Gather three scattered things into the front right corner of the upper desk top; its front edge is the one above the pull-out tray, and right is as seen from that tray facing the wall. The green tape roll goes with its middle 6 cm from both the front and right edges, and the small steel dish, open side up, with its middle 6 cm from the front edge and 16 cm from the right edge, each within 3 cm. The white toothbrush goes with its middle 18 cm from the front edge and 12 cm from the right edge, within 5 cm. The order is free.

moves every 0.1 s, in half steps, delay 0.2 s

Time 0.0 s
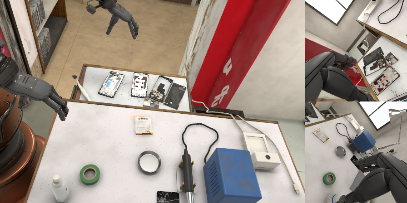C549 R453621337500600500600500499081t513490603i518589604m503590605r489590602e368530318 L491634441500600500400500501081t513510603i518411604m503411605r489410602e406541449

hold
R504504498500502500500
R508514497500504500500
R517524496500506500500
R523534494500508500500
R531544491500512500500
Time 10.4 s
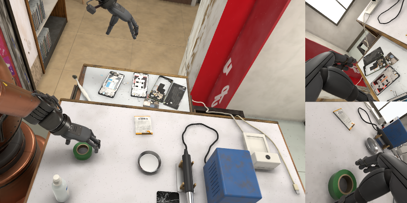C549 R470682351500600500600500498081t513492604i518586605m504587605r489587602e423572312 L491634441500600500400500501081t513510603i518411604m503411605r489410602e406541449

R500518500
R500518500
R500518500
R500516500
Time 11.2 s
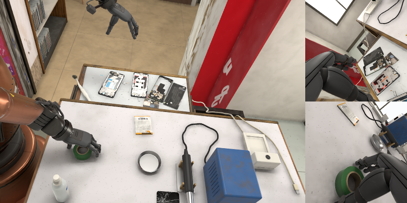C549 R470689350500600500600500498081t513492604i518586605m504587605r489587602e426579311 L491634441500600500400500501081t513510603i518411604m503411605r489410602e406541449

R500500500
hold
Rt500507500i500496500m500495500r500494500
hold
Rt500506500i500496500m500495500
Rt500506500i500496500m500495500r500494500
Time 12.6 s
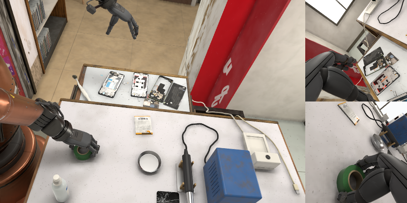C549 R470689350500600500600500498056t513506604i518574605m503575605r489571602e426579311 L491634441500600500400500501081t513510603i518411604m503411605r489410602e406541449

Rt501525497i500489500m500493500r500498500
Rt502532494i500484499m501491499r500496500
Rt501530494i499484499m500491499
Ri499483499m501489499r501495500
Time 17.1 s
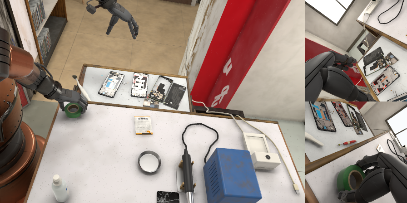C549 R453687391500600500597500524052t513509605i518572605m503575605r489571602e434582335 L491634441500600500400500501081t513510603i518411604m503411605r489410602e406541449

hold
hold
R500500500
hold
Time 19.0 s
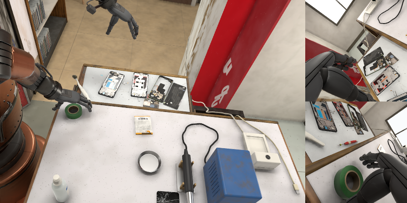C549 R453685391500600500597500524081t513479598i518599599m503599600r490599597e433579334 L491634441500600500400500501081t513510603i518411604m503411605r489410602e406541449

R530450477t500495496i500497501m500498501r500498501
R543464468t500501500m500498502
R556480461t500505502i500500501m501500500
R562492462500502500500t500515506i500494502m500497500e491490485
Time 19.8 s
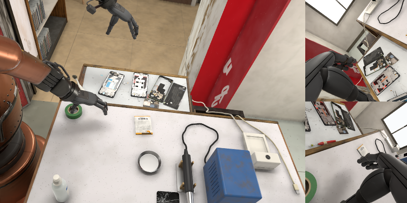C549 R473674377499600500597500523081t513486601i518594601m503596601r490597598e427568327 L491634441500600500400500501081t513510603i518411604m503411605r489410602e406541449

R562500462t500495498i500504498m500502500
R560498464500502500500
R560498462t500495498
R560496462
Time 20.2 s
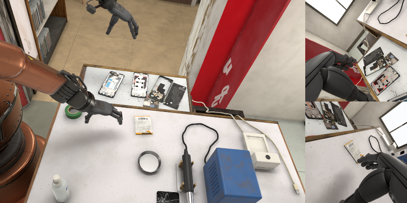C549 R487674369500600500598500522081t513485600i518595600m503596601r490597598e428569326 L491634441500600500400500501081t513510603i518411604m503411605r489410602e406541449

R560498462500502500500
R560500462
R560500464
R560498462500502498500
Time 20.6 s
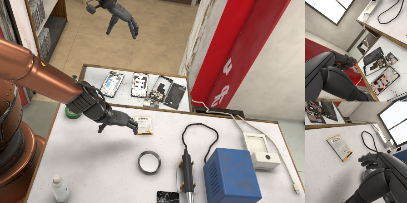C549 R500674360499600500598501521081t513483600i518596600m503596602r490597598e430571331 L491634441500600500400500501081t513510603i518411604m503411605r489410602e406541448

R560496462e516520578
R562496460e517536574
R562496462498502500500e519550548
R556504463e516556526
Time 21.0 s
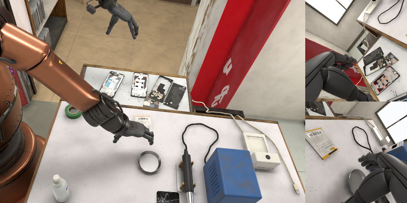C549 R514673352500600501598500521081t513482600i518596600m503596602r490597598e433576346 L491634441500600500400500501081t513510603i518411604m503411605r489410602e406541449

R547512471
R532522479
R521524486
R513522489
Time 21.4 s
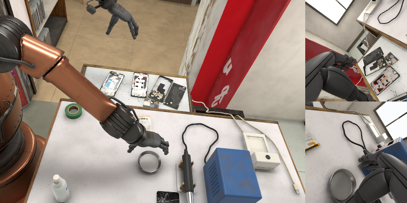C549 R524676345499600500598501520081t513482600i518596600m503596602r490597598e437589350 L491634441500600500400500501081t513510603i518411604m503411605r489410602e405541449

R511514493
R506506497
R500502500
hold
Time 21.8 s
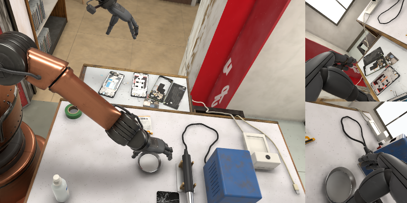C549 R527680344500600500598500520081t513482600i518596600m503596602r490597598e438595349 L491634441500600500400500501081t513510603i518411604m503411605r489410602e405541449

hold
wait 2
R500504500
R500510500
R500518498
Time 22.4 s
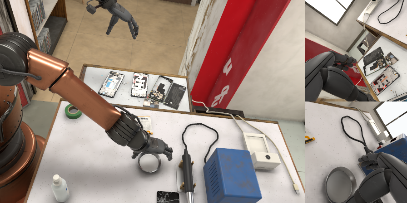C549 R527680344500600500598500520081t513482600i518596600m503596602r490597598e438595349 L491634441500600500400500501081t513510603i518411604m503411605r489410602e406541449

R500522498
R500526500
R502526500
R500522498
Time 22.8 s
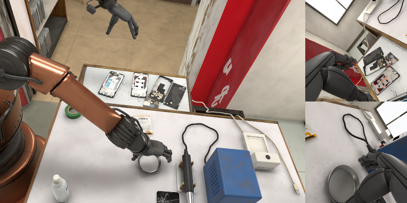C549 R527684344500600500598500520081t513482600i518596600m503596602r490597598e438599348 L491634441500600500400500501081t513510603i518411604m503411605r489410602e405541449

R500518498
R502514500
R502510500
hold
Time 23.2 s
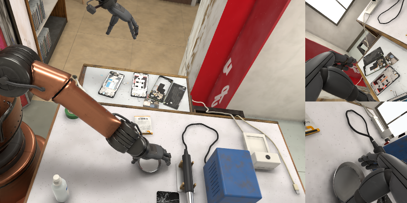C549 R527689344500600500598500520081t513482600i518596600m503596602r490597598e439604348 L491634441500600500400500501081t513510603i518411604m503411605r489410602e405541449

hold
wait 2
Rt500504502i500497502m500495503r500495503
Rt500505503
Rt500506503i500497502m500495503r500495503
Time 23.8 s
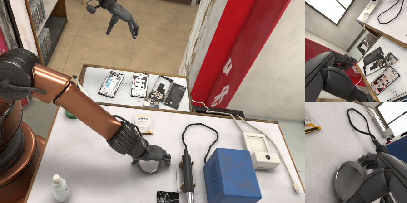C549 R527690344500600500598500520081t513483600i518596600m503596602r490597598e439605347 L491634441500600500400500501081t513510603i518411604m503411605r489410602e405541449

Rt500506503i500496503m500494502r500495502
Rt500506502m500494501r500495501
Rt500505502i500495503m500494501r500495501
Ri500494502r500494500
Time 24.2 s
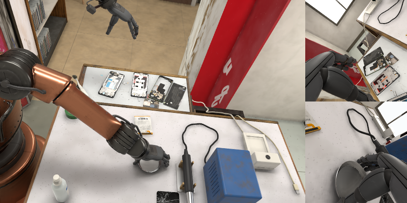C549 R527690344500600500598500520081t513490603i518592603m503590605r490590602e439604347 L491634441500600500400500501081t513510603i518411604m503411605r489410602e405541449

Ri500495502m500494501r500494500
Rt500498499m500494500r500495500
Rt500497499r500494500
Ri500499500m500495500r500494500
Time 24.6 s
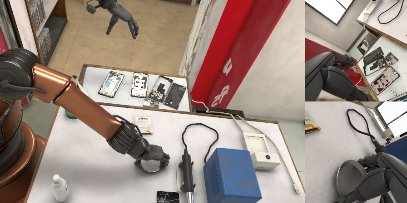C549 R527690344500600500598500520081t513492604i518587605m503587605r490583602e439604347 L491634441500600500400500501081t513510603i518411604m503411605r489410602e406541449

Ri500501500m500494501r500494500
Rr500494500
Rm500494500r500494500
Rr500495500
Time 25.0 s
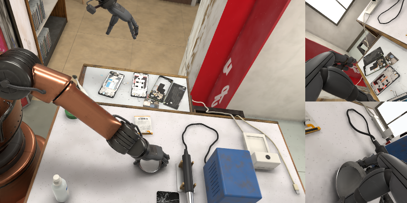C549 R527689344500600500598500520081t513489603i518586605m503583605r490576602e439604347 L491634441500600500400500501081t513510603i518411604m503411605r489410602e406541449

Rm500495500r500495500
Rm500494500r500501500
Rr500501500
hold
Rm500494501
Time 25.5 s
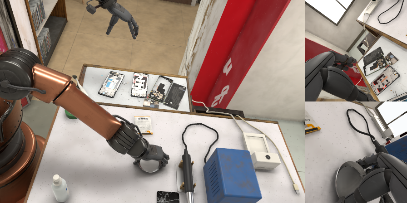C549 R527690344500600500598500520081t513488603i518586605m504579605r490573602e439604347 L491634441500600500400500501081t513510603i518411604m503411605r489410602e405541449

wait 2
Rm500495500
hold
Rm500495500
Rt500502501m500499500r500503500
Rt500510503i500496501m500497500
Rt500518504i500491502m500495500
Rt500523504i500489503m500492500r500499500
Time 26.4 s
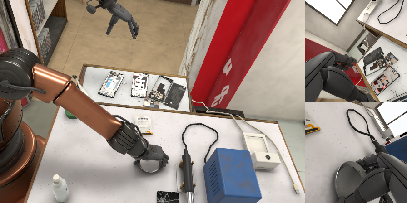C549 R527689344500600500598500520080t513489603i518586605m503576605r490574602e439604347 L491634441500600500400500501081t513510603i518411604m503411605r489410602e406541449

hold
Rt500522503i499489502m500491499r500497500
Rm500490499r500497500
Rr500496500
hold
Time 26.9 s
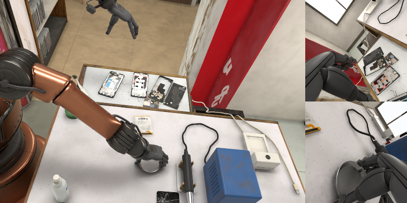C549 R527689344500600500598500520072t513494604i518582606m503575605r490574602e439604347 L491634441500600500400500501081t513510603i518411604m503411605r489410602e405541449

hold
R498500500r500499500
R498496500
R498492500
R498488500
R498484502
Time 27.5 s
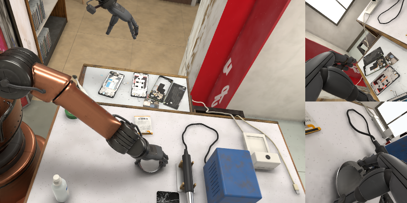C549 R527689344500600500598500520072t513494605i518582606m503575605r489574602e439603348 L491634441500600500400500501081t513510603i518411604m503411605r489410602e406541449

R498484502t498519503m501489499r501497500
R498488502
R500490500
R500490500
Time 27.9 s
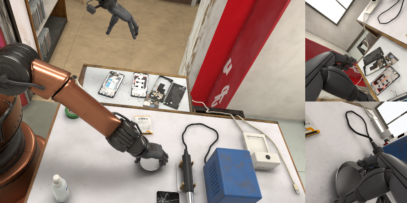C549 R527687344500600500598500520073t513493604i518582606m503576606r489574602e438600348 L491634441500600500400500501081t513510603i518411604m503411605r489410602e405541449

hold
R498498500t501514500i500494499r500497500
Rt502509500i500495499m500498500r500497500
Rt501506499
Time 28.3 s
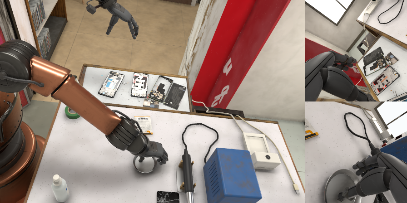C549 R527685344500600500598500520045t512511607i517573608m504565605r490572602e438599348 L491634441500600500400500501081t513510603i518411604m503411605r489410602e405541449

Rt500483497i501507498m500496501r499495500
Ri501506498r499495500
Rt500485498i500504499m500496501r500495500
Rt500497499i500497500m500495500r500495500
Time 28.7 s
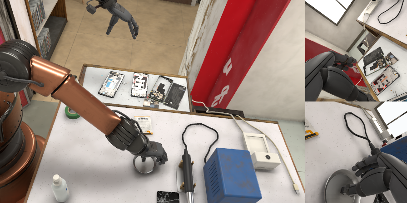C549 R527685344500600500598500520043t513512606i517572606m504563605r490567602e438599348 L491634441500600500400500501081t513510603i518411604m503411605r489410602e405541449

Rt500503500i500495500m500500499r500495500
Rr500495500
Rt500504500i500496500m500502500r500495500
Ri500495500r500495500
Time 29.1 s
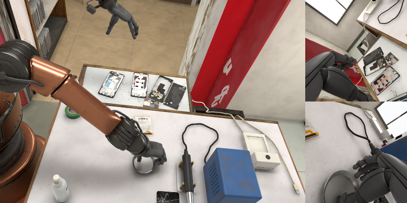C549 R527685344500600500598500520049t513504605i518571606m504560605r489561602e438599348 L491634441500600500400500501081t513510603i518411604m503411605r489410602e405541449

Rt500504500i500495500r500495500
Rt500504500i500495500r500495500
Rt500504500i500495500r500495500
Rt500505500i500495500r500495500
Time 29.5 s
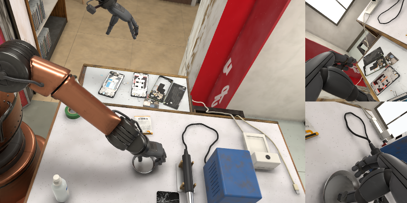C549 R527685344500600500598500520043t513507605i518565605m504561605r489555602e438599348 L491634441500600500400500501081t513510603i518411604m503411605r489410602e405541449

Rt500506500i500494500r500495500
Rt500506500i500494500r500495500
Rt500507500i500494500r500495500
Rt500507500i500494500r500495500
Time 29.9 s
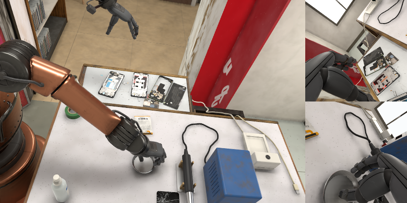C549 R527685344500600500598500520034t513513605i518559606m504561605r489549602e438599348 L491634441500600500400500501081t513510603i518411604m503411605r489410602e405541449

Rt500507500i500494500r500495500
Rt500507500i500494500
Rt500507500i500494500
Rt500507500i500493500
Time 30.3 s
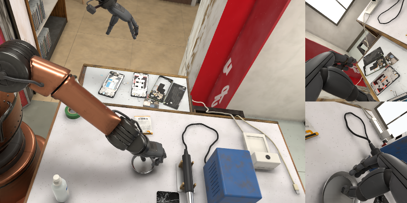C549 R527685344500600500598500520023t513521605i518553606m504561605r489544602e438599348 L491634441500600500400500501081t513510603i518411604m503411605r489410602e405541449

Rt500507500i500493500
Rt500507500i500493500
Rt500507500
Rt500507500
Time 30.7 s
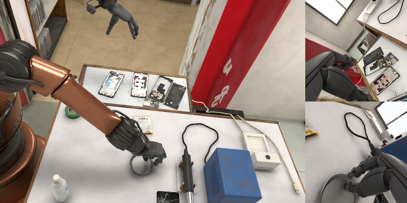C549 R527685344500600500598500520012t513529605i518546606m504561605r489542602e438599348 L491634441500600500400500501081t513510603i518411604m503411605r489410602e405541449

Rt500505498i500496499m500498500r500503500
Rt501510496i499493498m500496499
R498498500t500501498i500501500m500500499r500508501
R498496500t500482502i501520503m500511501r499519502
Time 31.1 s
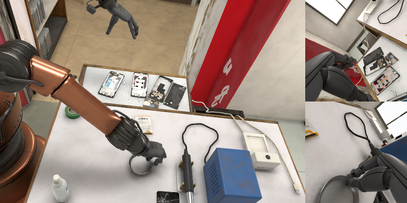C549 R527685344500600500598500520004t513534605i518543606m504560605r489543602e438599348 L491634441500600500400500501081t513510603i518411604m503411605r489410602e405541449

R498492500t500466501i501531501m500520501r500529501
R496490500t500465500i499531500m500519500r500529499
R492490499i499522497
R486492497i499512498r500511498
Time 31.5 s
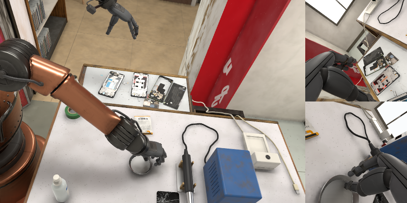C549 R526684344500600500598500520040t512515606i519563608m504572606r489566604e438597348 L491634441500600500400500501081t513510603i518411604m503411605r489410602e405541449

R484494496m500502500
R484494496
R484498496
R486500497
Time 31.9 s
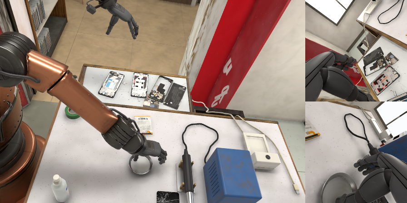C549 R523683343500600500598500520069t512498604i518580606m503580605r489581602e438592347 L491634441500600500400500501081t513510603i518411604m503411605r489410602e405541449

R488500497
R490498497
R492500497
hold
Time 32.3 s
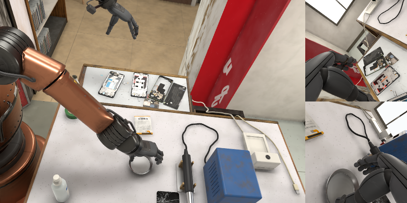C549 R521683343500600500598500520070t512498604i518580606m503581605r489581602e437589345 L491634441500600500400500501081t513510603i518411604m503411605r489410602e405541449

R498498500
R498498500
hold
hold
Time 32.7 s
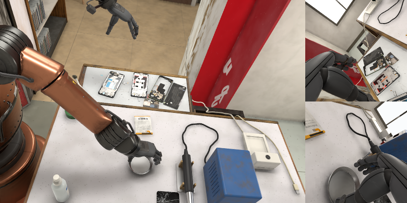C549 R520683342500600500598500520070t512498604i518580606m503581605r489581602e437589345 L491634441500600500400500501081t513510603i518411604m503411605r489410602e405541449

Rt500501500m500505500r501502500
Ri500506498m500507499r500506499
Rr500506499
Ri501506498m500507499r499506499
Ri501506498m500507499r499506498
